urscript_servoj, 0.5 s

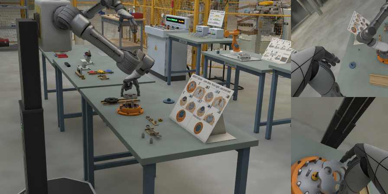R joints 45 30 -59 93 90 -97 -95, 483 -101 101, -1 -4 -100, -94 33 0, 63, tips 10 -4 134, 17 103 136, 7 48 68, -12 46 60. L joints 49 64 -26 129 82 -79 17, 568 212 467, 0 0 -100, -64 77 0, 104, tips 9 10 133, 25 -112 135, 6 -113 135, -11 -113 131. Torso joints 938. Base. Camera -314 -2210 743, 38 88 -28, 92 -39 2
servoj([0.7839, 0.5243, -1.0266, 1.6181, 1.5683, -1.6923, -1.6651]) # right
rq_move(100) # right
set_thumb([0.010, -0.004, 0.134]) # right
set_index([0.017, 0.103, 0.136]) # right
set_middle([0.007, 0.048, 0.068]) # right
set_ring([-0.012, 0.046, 0.060]) # right
servoj([0.8518, 1.1227, -0.4489, 2.2435, 1.4361, -1.3817, 0.2954]) # left
rq_move(0) # left
set_thumb([0.009, 0.010, 0.133]) # left
set_index([0.025, -0.112, 0.135]) # left
set_middle([0.006, -0.113, 0.135]) # left
set_ring([-0.011, -0.113, 0.131]) # left
set_torso([0.938])
set_base([0.000, 0.000, 0.0000])

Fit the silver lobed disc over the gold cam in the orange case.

servoj([0.8152, 0.5757, -1.1610, 1.6359, 1.5640, -1.7288, -1.8797]) # right
rq_move(138) # right
set_thumb([0.012, 0.033, 0.134]) # right
set_index([0.019, 0.065, 0.135]) # right
servoj([0.8497, 1.1224, -0.4497, 2.2439, 1.4339, -1.3805, 0.2948]) # left
set_torso([0.939])
set_base([0.000, 0.000, 0.0001])
